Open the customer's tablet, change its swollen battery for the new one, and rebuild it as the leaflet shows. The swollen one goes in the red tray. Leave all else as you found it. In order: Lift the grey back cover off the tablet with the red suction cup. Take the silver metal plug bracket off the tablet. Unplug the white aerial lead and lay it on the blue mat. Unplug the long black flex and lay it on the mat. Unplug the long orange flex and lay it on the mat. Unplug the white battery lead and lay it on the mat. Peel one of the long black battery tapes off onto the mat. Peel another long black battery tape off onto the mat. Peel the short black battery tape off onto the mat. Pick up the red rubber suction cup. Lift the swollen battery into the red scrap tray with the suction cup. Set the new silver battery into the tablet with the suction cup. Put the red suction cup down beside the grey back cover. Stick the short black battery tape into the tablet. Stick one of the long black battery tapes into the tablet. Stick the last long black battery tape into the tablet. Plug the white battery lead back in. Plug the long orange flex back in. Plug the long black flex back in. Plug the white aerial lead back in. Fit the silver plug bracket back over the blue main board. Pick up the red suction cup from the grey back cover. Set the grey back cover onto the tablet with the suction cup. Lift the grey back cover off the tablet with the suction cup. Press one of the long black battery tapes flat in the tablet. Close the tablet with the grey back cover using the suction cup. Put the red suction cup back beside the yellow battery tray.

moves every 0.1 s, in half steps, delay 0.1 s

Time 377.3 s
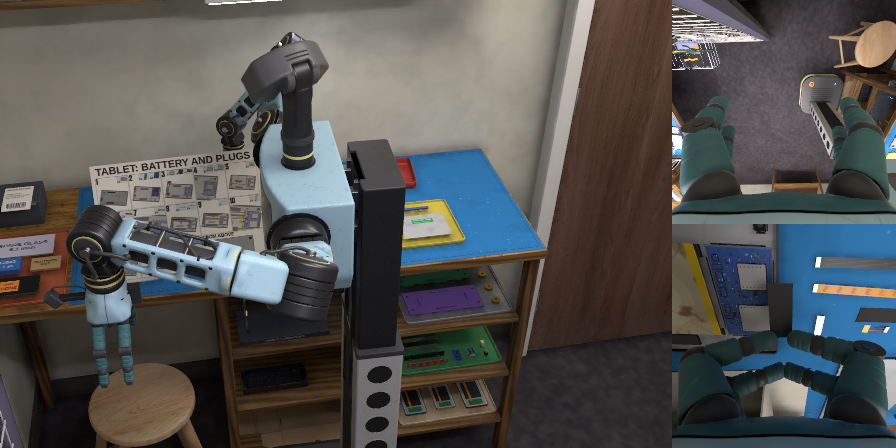C536 R432831744500600493596501526008t519486608i519511609m481506607r481494607e479718727 L421733488500600502484498599112t519566631i519434631m481434631r481566631e492699487

R548498509
R547500508
R547500508
R545500507
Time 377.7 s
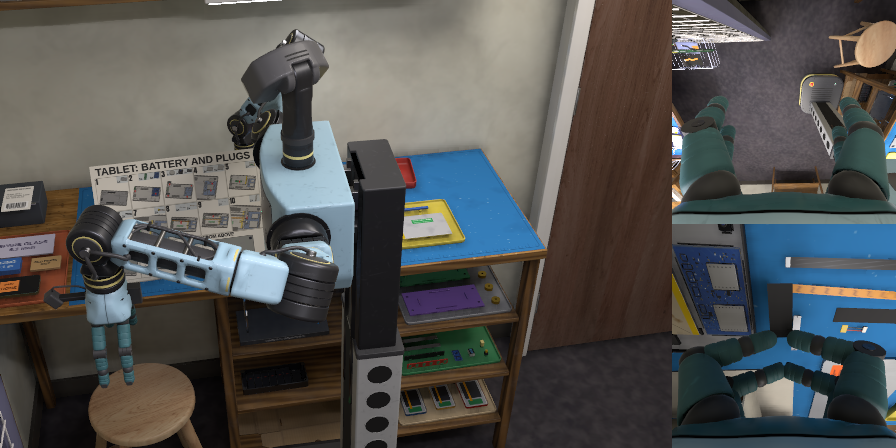C536 R440831746500600493596502526008t519486608i519511609m481506607r481494607e483716726 L421733488499600502484498599112t519566631i519434631m481434631r481566631e492699487

R548500506e528494493
R548500506
R547500508502500501500
R547500508
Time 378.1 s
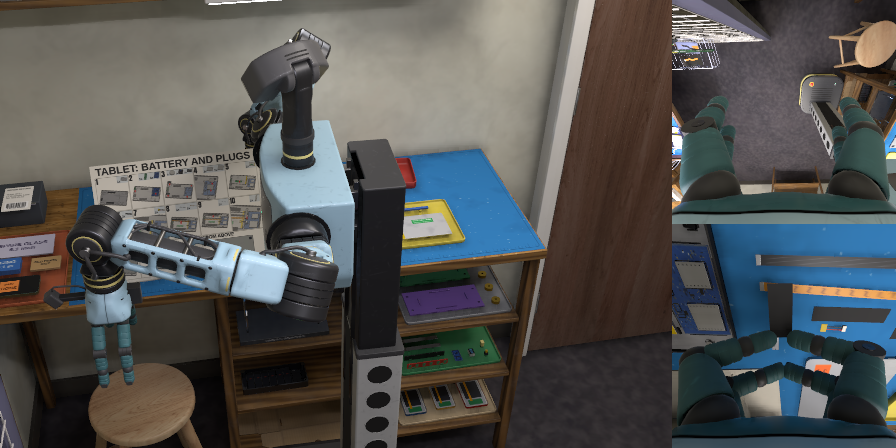C536 R448831747500600493596502526008t519486608i519511609m481506607r481494607e487715725 L421733488500600502484498599112t519566631i519434631m481434631r481566631e492699487

R547500508
R548500506
R548502506
R548502506
